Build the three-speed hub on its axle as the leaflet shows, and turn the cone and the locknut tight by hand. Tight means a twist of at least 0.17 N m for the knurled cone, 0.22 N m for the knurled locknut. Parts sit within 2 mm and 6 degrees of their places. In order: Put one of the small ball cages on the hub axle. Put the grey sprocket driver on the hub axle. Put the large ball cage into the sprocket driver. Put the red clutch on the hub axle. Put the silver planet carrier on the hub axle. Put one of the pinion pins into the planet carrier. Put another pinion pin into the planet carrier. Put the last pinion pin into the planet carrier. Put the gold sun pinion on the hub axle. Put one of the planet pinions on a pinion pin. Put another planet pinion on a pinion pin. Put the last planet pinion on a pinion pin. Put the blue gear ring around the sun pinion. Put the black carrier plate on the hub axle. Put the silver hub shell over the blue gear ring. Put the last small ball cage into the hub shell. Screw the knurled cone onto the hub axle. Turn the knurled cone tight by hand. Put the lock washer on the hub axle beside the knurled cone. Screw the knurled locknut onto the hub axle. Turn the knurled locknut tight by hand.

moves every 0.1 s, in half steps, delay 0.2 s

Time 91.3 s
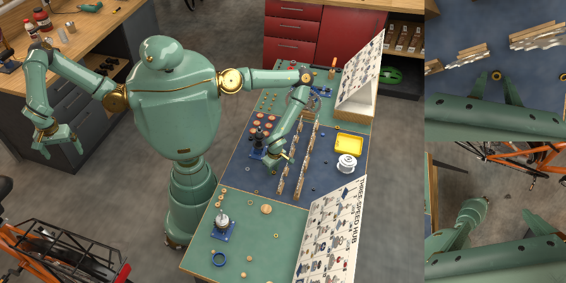C547 R350722446500600500401500487110e333657516 L552823491499600500421499439034e584720536

hold
hold
hold
L500498500500500502493
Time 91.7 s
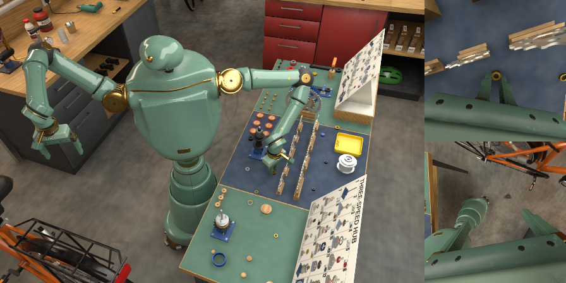C547 R350722446500600500401500487110e333657516 L552823491500600500421500439017e584720536

L500482500
L500466500
L500464500
L500472500
L500484500
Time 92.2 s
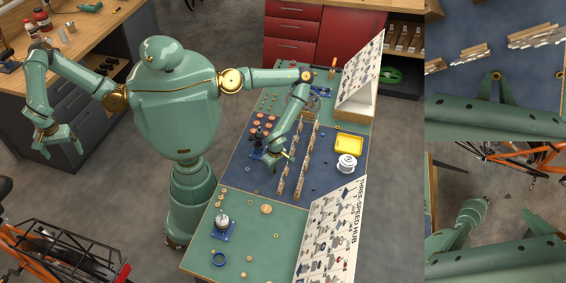C547 R350722446500600500401500487110e333657516 L552818491500600500421499439017e584717538

hold
hold
hold
L495492492
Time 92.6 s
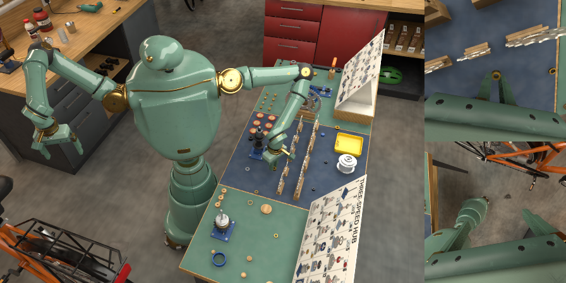C547 R350722446500600500401500487110e333657516 L552815491499600500421499439017e584716539

L488482479
L476476458
L465472439
L456470424
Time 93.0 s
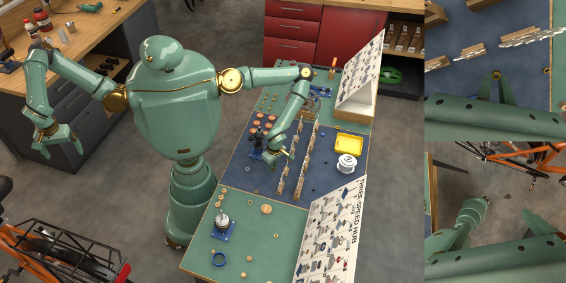C547 R350722447500600500401500487110e333657516 L549812486499600500421499439017e584718536

L449468417
L445464417
L445462417500500498500e484530410
L443462421
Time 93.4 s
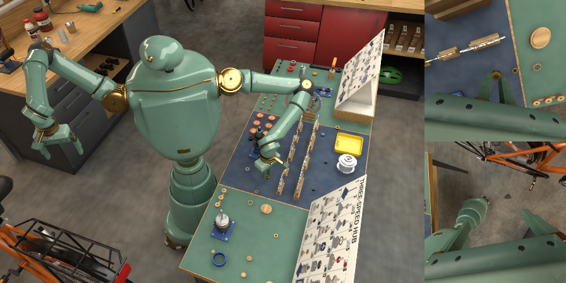C547 R350722446500600500401500487110e333657516 L538804469499600500421500439017e583727521

L440460423500500500500
L440460425
L440458427
L436458430
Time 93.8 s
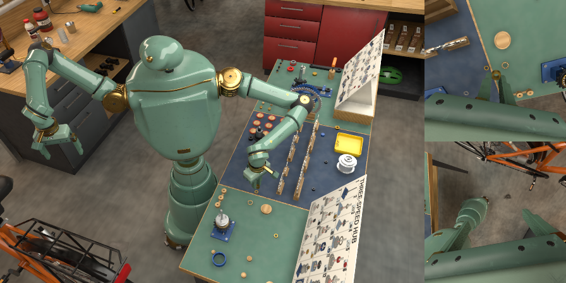C547 R350722446500600500401500487110e333657516 L525796451500600501421500439017e577731501

L431458434
L429458436
L429458438
L427460437
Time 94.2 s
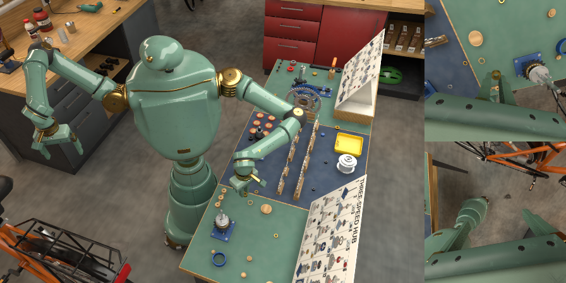C547 R350722446500600500401500487110e333657516 L510786436500600501421501439017e566729482

L427466441
L436480454
L447494465
L466510479
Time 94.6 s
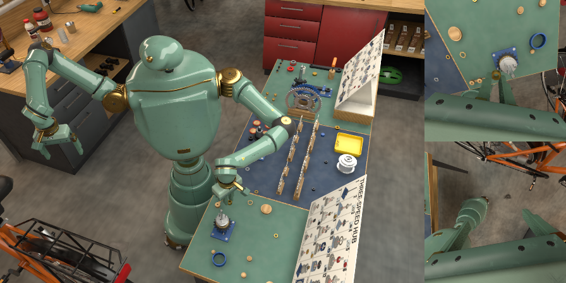C547 R350722446500600500401500487110e333657516 L494779423500600501421501439017e551726468

L483520490
L494514497
L498504500
hold
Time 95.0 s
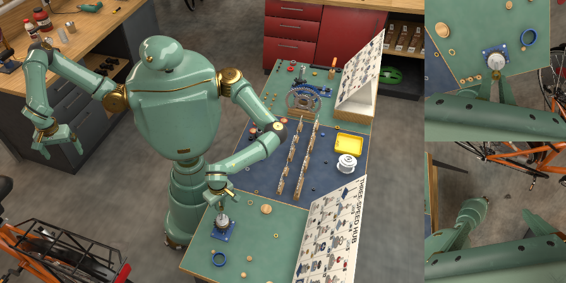C547 R350722446500600500401500487110e333657516 L489782420500600501421500439017e546728465

hold
L500502502
L502506502
L502512500
L500514500
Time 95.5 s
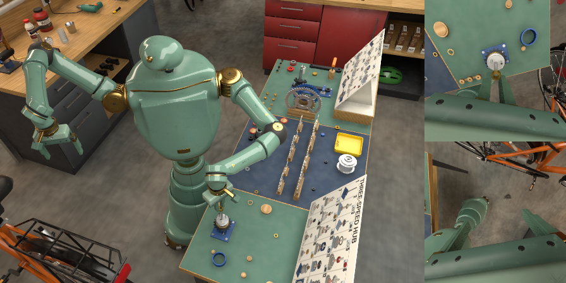C547 R350722446500600500401500487110e333657516 L489783420500600500421500439017e546728465

hold
L500502500
hold
L500500502
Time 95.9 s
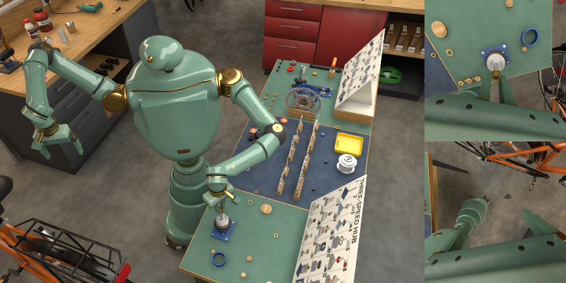C547 R350722446500600500401500487110e333657516 L489785420500600500421500439017e546729465

L500504502
L500526500
L500550500
L502558500
L502554500
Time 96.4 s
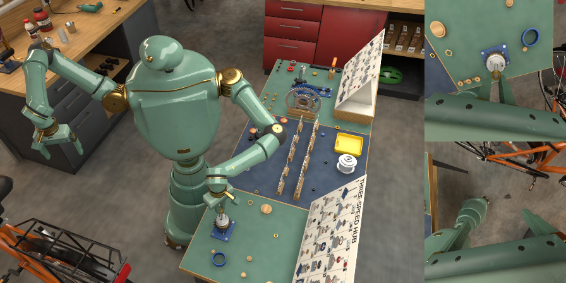C547 R350722446500600500401500487110e333657516 L489789420500600501421500439017e545733466

L500538500
L500522500
L500510500
hold
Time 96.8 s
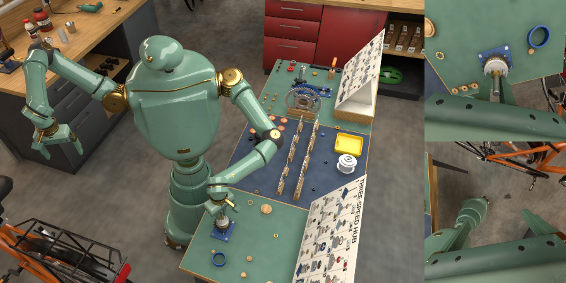C547 R350722446500600500401500487110e333657516 L489800420500600501421500439017e544738467

hold
L500502502500500500515
L500502502500500500511
hold
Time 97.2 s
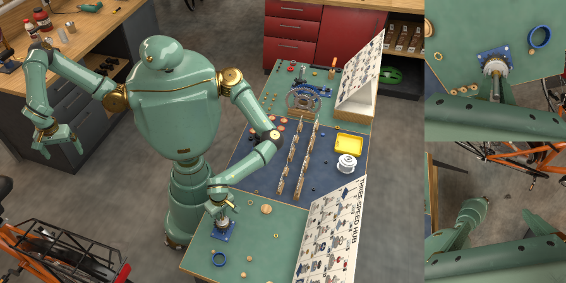C547 R350722446500600500401500487110e333657516 L489800420500600500421500439031e544739467

hold
L500484500
L502456500
L502434500
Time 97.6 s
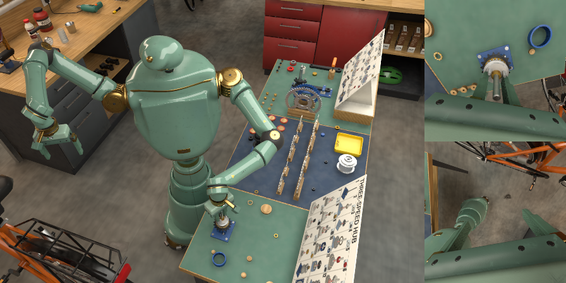C547 R350722446500600500401500487110e333657516 L489799420500600500421500439028e544738467

L500424500
L507430507500498500503
L523444516
L542462528502496500500
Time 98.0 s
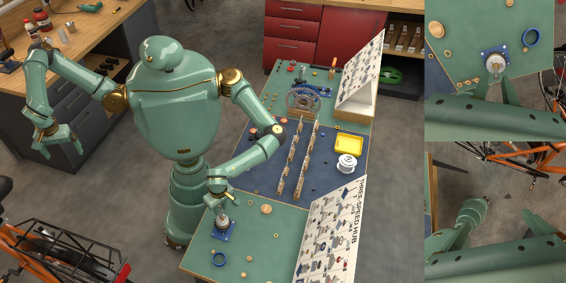C547 R350722446500600500401500487110e333657516 L490784421500600500421500438031e547729466

L559480539502492500500
L574492547502490500500
L586494554502490500500
L591494558500490500500
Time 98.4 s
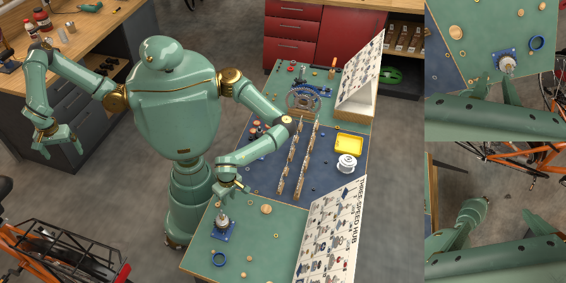C547 R350722446500600500401500487110e333657516 L502778428500600500424500435031e559725474

L591494560500490500500
L591496560502490500500
L591496560502490498500
L591496560502490498500
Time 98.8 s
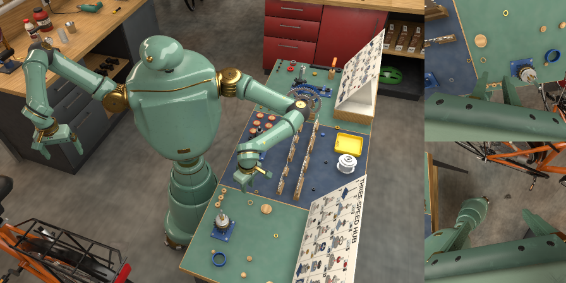C547 R350722446500600500401500487110e333657516 L522777441499600499430499429031e574723493

L591496560502488500500
L593496558502488500500
L593496558502490498500
L591494558500490498500
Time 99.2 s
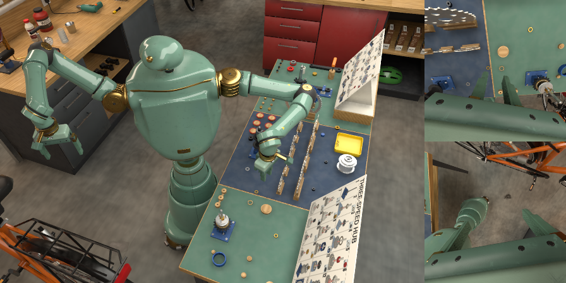C547 R350722446500600500401500487110e333657516 L543776454499600500436500423031e583719515

L589494558500490500500
L589492558502490500500
L591490558502490500500
L588484556500490500500
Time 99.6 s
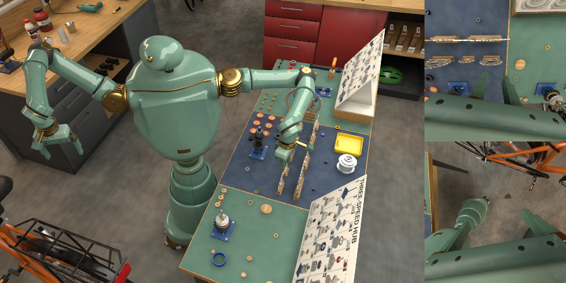C547 R350722446500600500401500487110e333657516 L563775467499600500442500418031e584714536

L582476553500490498500
L574478549500490498500e488490551
L567494542500492500500e488496541
L561518537502494500500e491498531
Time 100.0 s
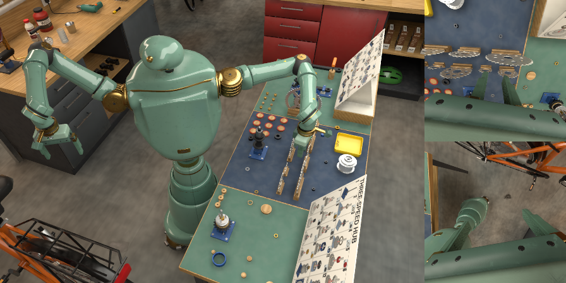C547 R350722447500600500401500487110e333657516 L581770478500600500449500414031e582710550

L553544533502494498500e494500522
L551564533500494498500e497506512
L553576535500494500500
L555582537500492498500
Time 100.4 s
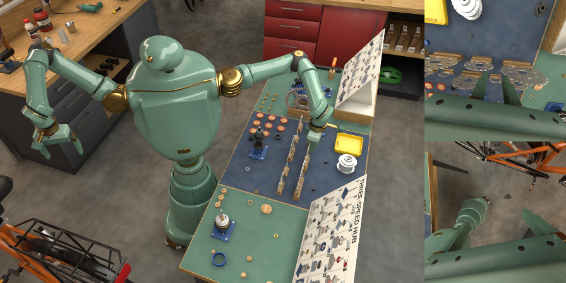C547 R350722446500600500401500487110e333657516 L594779486499600501453500412031e580710555

L557584537500492498500
L557582535498494498500
L555582535498494498500
L553580535500494498500
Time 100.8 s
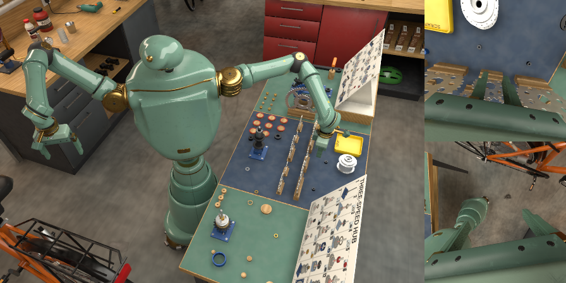C547 R350722446500600500401500487110e332657516 L607798494499600501458500409031e581712554

L550574530500494498500
L540562524
L525544514498498500500
L511526507
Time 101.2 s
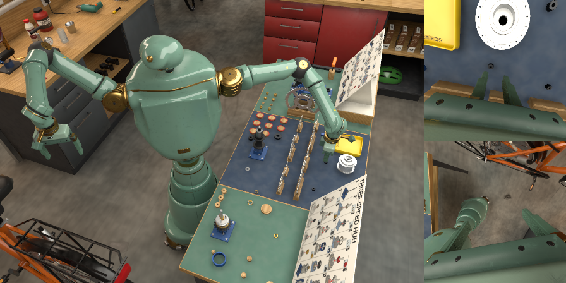C547 R350722446500600500401500487110e332657516 L618814501499600501461501408031e583715546

L504510504500500498500
hold
hold
hold
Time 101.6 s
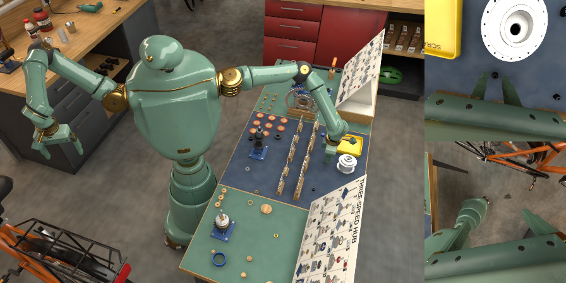C547 R350722446500600500401500487110e332657516 L619818502500600500462500408031e583716544

L500512500
L502522498
L502522498
L500518500
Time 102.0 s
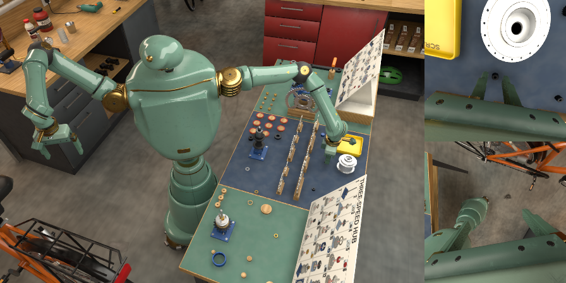C547 R350722446500600500401500487110e332657516 L620820502500600500462500408031e584717542

L500510500
hold
L500500500
hold
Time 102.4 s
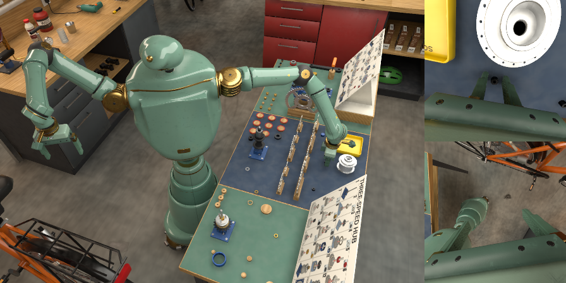C547 R350722446500600500401500487110e332657516 L620823501500600500462500408031e584718540

L500500500500500500478
hold
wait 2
L500496502
L500482500500500500495
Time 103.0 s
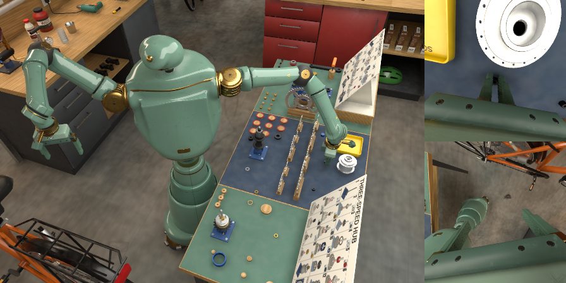C547 R350722446500600500401500487110e332657516 L620823501500600500462500408012e584718540

L500466500
L498466500
L498472500
L498484500
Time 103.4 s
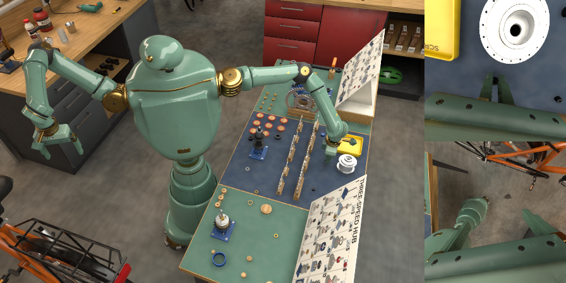C547 R350722446500600500401500487110e332657516 L620817501500600500462500408012e583716544

hold
L500500500
hold
L498496500
L492482495500498500500e499500516
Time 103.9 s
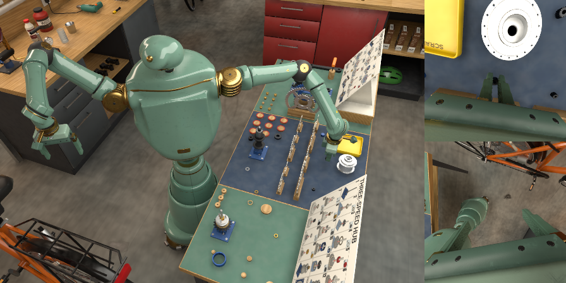C547 R350722446500600500401500487110e332657516 L620815501500600500462500408012e583716545

L483466488500496500500e496498524
L468450479500494500500e493492530
L452436470500492500500
L445426463500490502500
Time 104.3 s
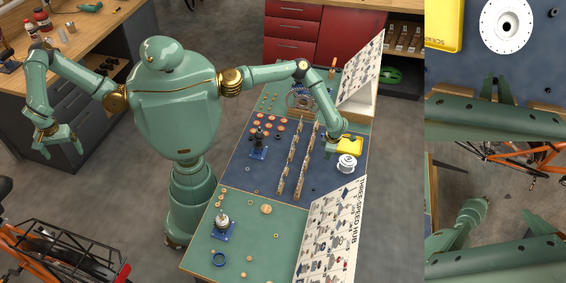C547 R350722446500600499401500487110e333657516 L616808499500600500464500407012e582715550

L441424461500490502500
L439422461502490502500
L441422461502488502500
L439424459500488502500
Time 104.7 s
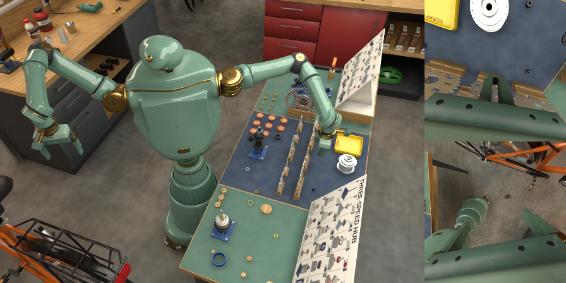C547 R350722446500600500401500487110e333657516 L603791490500600500472500404012e581711555

L434428456500488502500
L426442451502488502500
L418458447502486502500
L415476442500484502500
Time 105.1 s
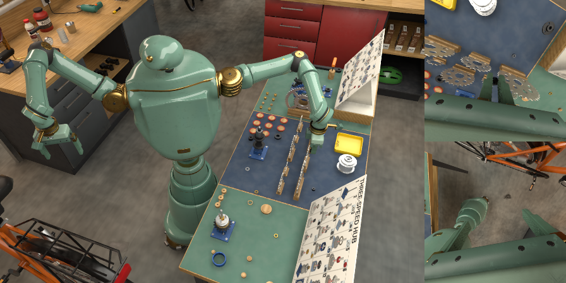C547 R350722447500600500401500487110e333657516 L588776481500600500481500402012e581710552

L413490442500484502500
L411498442500484502500
L413504442500484500500
L413506440500484500500
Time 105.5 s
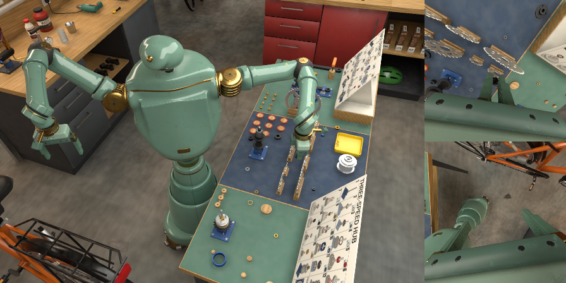C547 R350722446500600500401500487110e333657516 L569772468500600500493500400012e584713539

L413508440500484502500
L413506440500484502500e492520409
L413506442500484500500e484514404
L411506442498484500500
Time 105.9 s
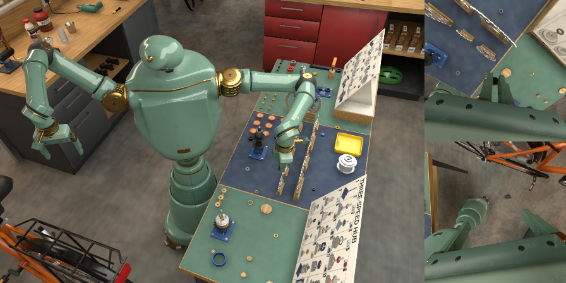C547 R350722446500600500401500487110e333657516 L550774455500600501506501400012e583718519

L411506442498484500500
L413506442500484502500
L413506442500484502500
L411508442498484500500
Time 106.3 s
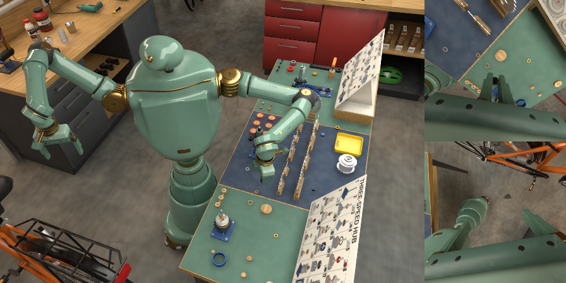C547 R350722446500600500401500487110e333657516 L530776442500600501518501402012e576722497

L413508440498484500500
L415508440498484502500
L418508445498486502500
L430510454498488500500
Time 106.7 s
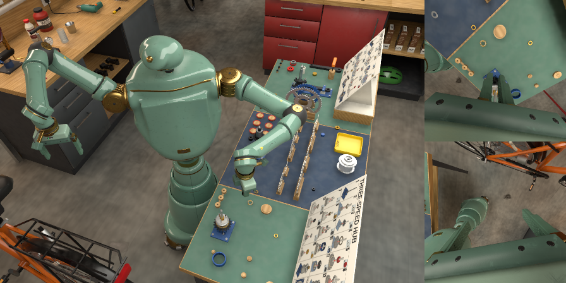C547 R350722446500600500401500487110e333657516 L510778429500600501530501405012e563723478

L443516463498490500500
L462532475498492502500
L477548486
L491550493500498502500
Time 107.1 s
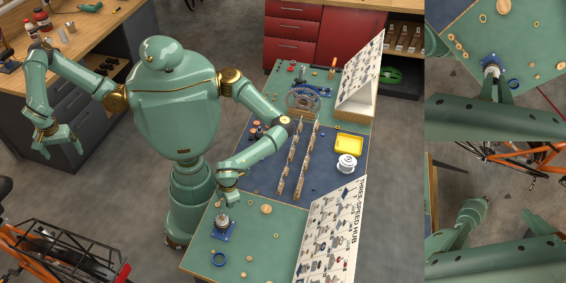C547 R350722446500600500401500487110e333657516 L497782420500600500538500407012e551725468

L500542498
L502524502
hold
hold
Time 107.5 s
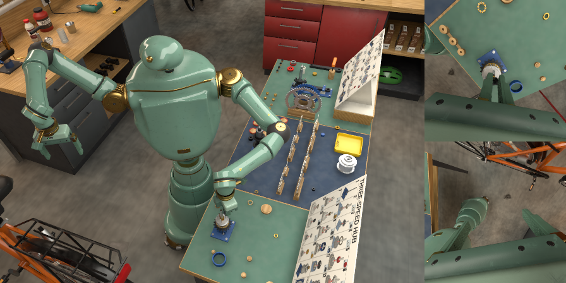C547 R350722446500600500401500487110e333657516 L496791419499600500539500408012e549731468

hold
L502512502
L500526504
L500526502
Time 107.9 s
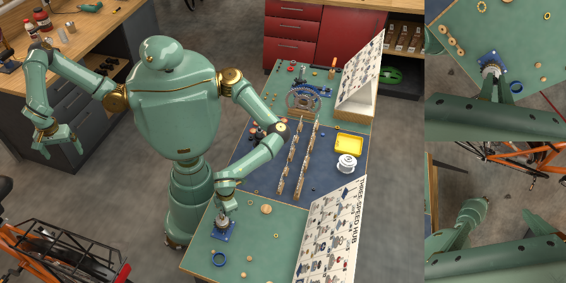C547 R350722446500600500401500487110e333657516 L496792419499600500539500408012e550731468

L500518500
L500510502
hold
hold
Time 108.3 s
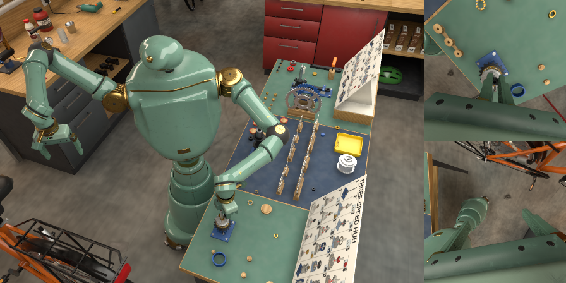C547 R350722446500600500401500487110e333657516 L496796420499600500539500408012e549734468

hold
L500508500
L500518498
L500518498
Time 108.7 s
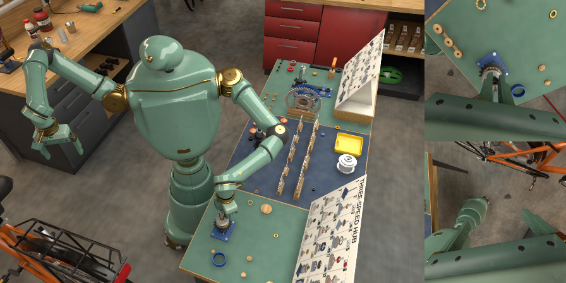C547 R350722446500600500401500487110e333657516 L496797420499600500539500408012e549734469

L502512500
hold
L500502500
L500500500
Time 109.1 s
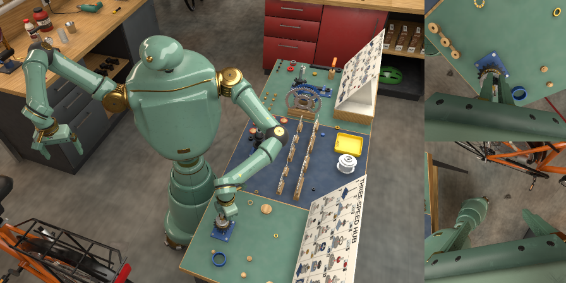C547 R350722446500600500401500487110e333657516 L496800419499600500539500408012e549736469

hold
L500500500500500500514
L500500500500500500511
hold
